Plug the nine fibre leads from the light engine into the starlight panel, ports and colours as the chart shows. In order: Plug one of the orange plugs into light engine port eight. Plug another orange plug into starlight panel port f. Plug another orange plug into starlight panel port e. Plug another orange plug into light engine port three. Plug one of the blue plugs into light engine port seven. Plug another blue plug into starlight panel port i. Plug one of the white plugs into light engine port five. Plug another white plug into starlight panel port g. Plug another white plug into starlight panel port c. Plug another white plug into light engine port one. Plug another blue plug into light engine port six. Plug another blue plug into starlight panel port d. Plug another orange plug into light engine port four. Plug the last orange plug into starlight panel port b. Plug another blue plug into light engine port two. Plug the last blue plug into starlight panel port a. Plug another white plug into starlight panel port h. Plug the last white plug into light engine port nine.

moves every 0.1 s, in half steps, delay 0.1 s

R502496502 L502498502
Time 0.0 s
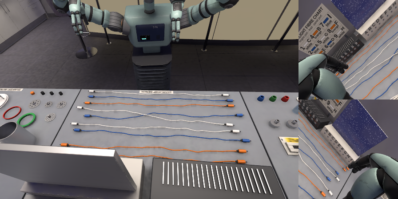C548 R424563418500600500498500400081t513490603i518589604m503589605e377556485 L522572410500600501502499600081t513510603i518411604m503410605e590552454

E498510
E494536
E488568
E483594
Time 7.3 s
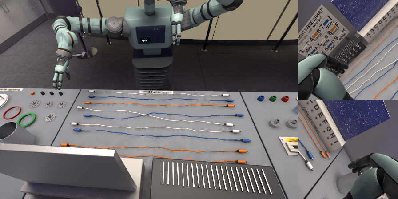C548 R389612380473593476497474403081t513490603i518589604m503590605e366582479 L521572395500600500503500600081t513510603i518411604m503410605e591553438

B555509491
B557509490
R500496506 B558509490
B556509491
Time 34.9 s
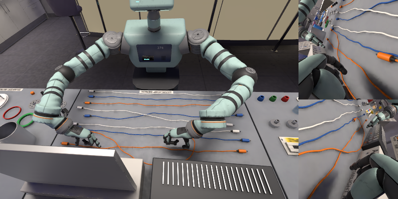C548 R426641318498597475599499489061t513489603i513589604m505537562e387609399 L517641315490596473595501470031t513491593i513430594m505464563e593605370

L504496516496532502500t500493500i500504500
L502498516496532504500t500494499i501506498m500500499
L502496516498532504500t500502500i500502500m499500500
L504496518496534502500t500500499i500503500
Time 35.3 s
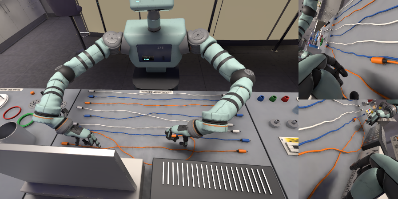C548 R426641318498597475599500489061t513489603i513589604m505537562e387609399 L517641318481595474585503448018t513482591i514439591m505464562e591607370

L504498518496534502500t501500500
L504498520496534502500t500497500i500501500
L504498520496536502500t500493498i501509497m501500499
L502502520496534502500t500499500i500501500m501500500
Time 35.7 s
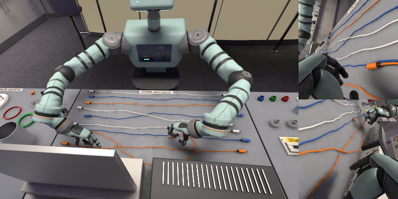C548 R426641318498597475599500489061t513489603i513589604m505537562e387609399 L518641322472593477568502427017t514481590i514440592m505464562e588607369

L502504518498532502500
L504506518498532502500
L502508518496532502500
L502512518496530502500i500499500
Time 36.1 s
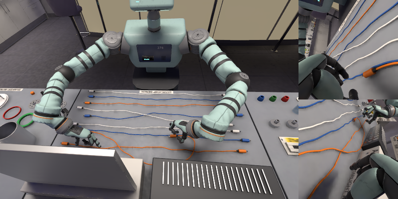C548 R426641318498597475599500489061t513489603i513589604m505537562e387609399 L518642326465592483547502412015t514480590i514442592m506464562e585609368

L504512516498526502500
L502510516498524502500
L502508516496524502500
L503508514498520502500e487496495
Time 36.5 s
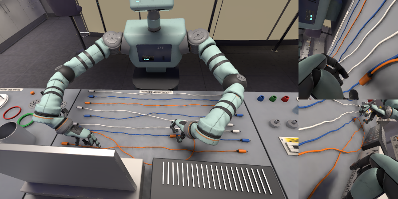C548 R426641318498597475599500489061t513489603i513589604m505537562e387609399 L518645329460591489528501404016t514481590i514441592m506464562e583610367

L501506512498516500500
L501502508498510500500
hold
hold
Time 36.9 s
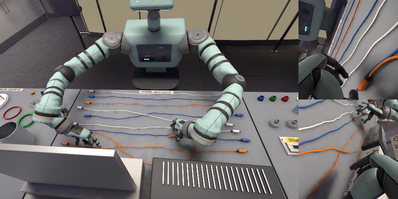C548 R426641318498597475599499489061t513489603i513589604m505537562e387609399 L518647331459591492518500402016t514481590i514441592m506464562e582609367

hold
hold
L502498504
hold
L502496504
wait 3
L500502504
L500506504
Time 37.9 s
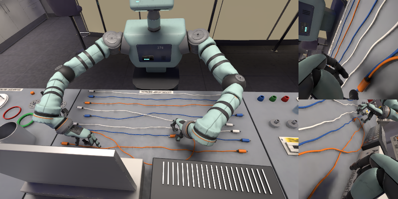C548 R426641318498597475599499489061t513489603i513589604m505537562e387609399 L518647331459591492518500402016t514481590i514441592m506464562e583610367

L498508502
L498508502
L498510502
L498512502
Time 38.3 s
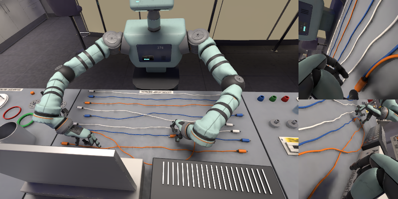C548 R426641318498597475599499489061t513489603i513589604m505537562e387609399 L518649331459591492518500402016t514481590i514441592m506464562e582611367

L500512500
L500512500
L500512500
L502510500
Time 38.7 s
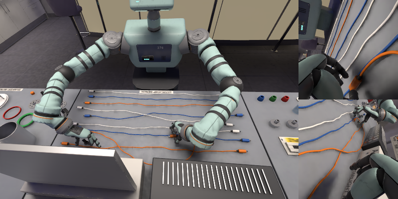C548 R426641318498597475599500489061t513489603i513589604m505537562e387609399 L517653331459591492518500402016t514481590i514441592m506464562e581613367

L504504496
L503500492
L503496494
L504496496
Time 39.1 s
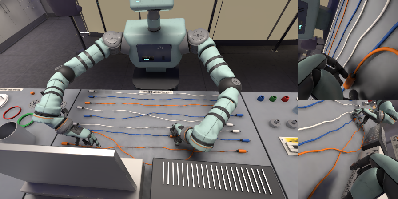C548 R426641318498597475599500489061t513489603i513589604m505537562e387609399 L518654329459591492518500402016t514481590i514441592m506464562e579613367

L502500500
L501502506
hold
hold
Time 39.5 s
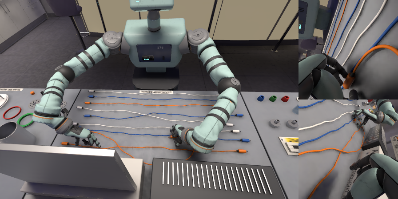C548 R426641318498597475599499489061t513489603i513589604m505537562e387609399 L518655329459591492518500402016t514481590i514441592m506464562e579614367

hold
hold
L500494500
L501492494
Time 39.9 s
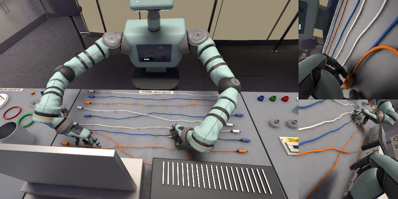C548 R426641318498597475599499489061t513489603i513589604m505537562e387609399 L518655329459591492518500402016t514481590i514441592m506464562e579613367

L503496490
L503500488
hold
L502498500
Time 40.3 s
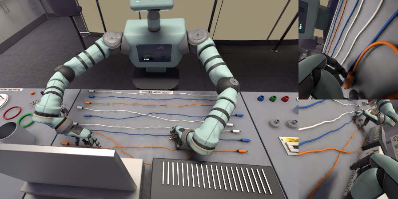C548 R426641318498597475599500489061t513489603i513589604m505537562e387609399 L518655326458591493518500402016t514481590i514441592m506464562e577613366

hold
hold
hold
hold
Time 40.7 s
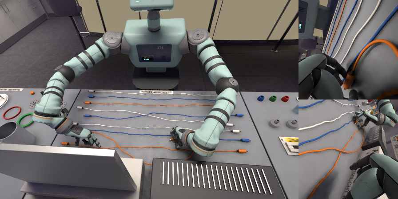C548 R426641318498597475599499489061t513489603i513589604m505537562e387609399 L518655326459591492518500402016t514481590i514441592m506464562e577613366

L502498502
L502500502
L500502504
L500502504
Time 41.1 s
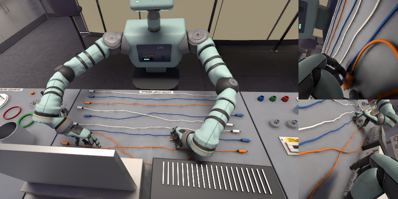C548 R426641318498597475599499489061t513489603i513589604m505537562e387609399 L518655326459591492518500402016t514481590i514441592m506464562e576613366

L502502504
L502502502
L502496502
hold
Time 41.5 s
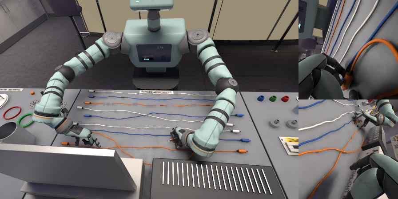C548 R426641318498597475599499489061t513489603i513589604m505537562e387609399 L518656326459591492518500402016t514481590i514441591m506464562e576613366

hold
hold
hold
hold
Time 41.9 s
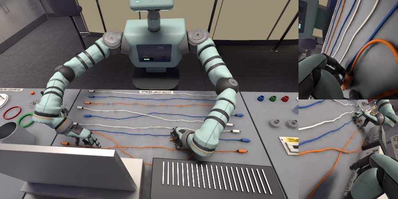C548 R426641318498597475599499489061t513489603i513589604m505537562e387609399 L518656326459591492518500402016t514481590i514441592m506464562e577613366

hold
hold
Lt501495500i501505500
hold
Li500505500
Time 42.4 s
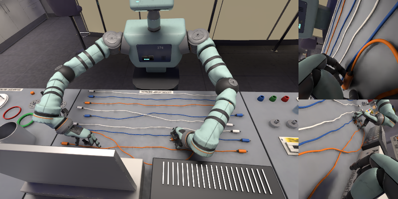C548 R426641318498597475599499489061t513489603i513589604m505537562e387609399 L518656326459591492518500402013t514479590i514443592m506464562e577613366

Li500505500
Li500505500
Lt500499500i501505500
Lt500497500i501505500
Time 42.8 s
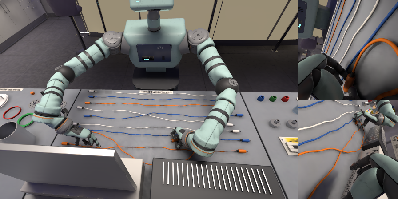C548 R426641318498597475599499489061t513489603i513589604m505537562e387609399 L518655326459591492518500402007t515476590i515448592m506464562e577613366

Lt500497500i501505500
Lt500501500i500501500
Lt500498498i500502498m500500499
L502500502t500496497i500504497m500500497
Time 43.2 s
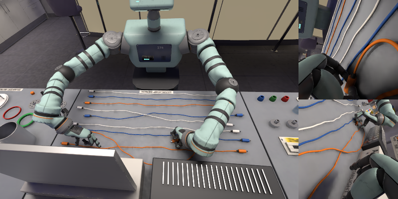C548 R426641318498597475599499489061t513489603i513589604m505537562e387609399 L518655326459591492518500402005t515475591i515451592m506464562e576613366

Lt500494497i501505497
Lt500497499i500503499m500500497
L500498504t500498500i500502500m500500497
hold
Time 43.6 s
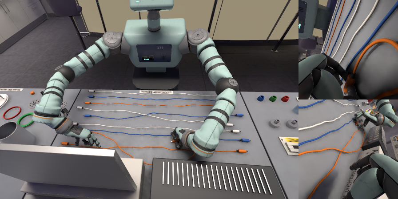C548 R426641318498597475599499489061t513489603i513589604m505537562e387609399 L518656326459591492518500402004t515474590i515452591m506464559e577613366

Lm500500498
Li500503499m500500498
Lt501497499
Lt501496498i501504498m500500498
Lt501495498m500500498
Li501505498
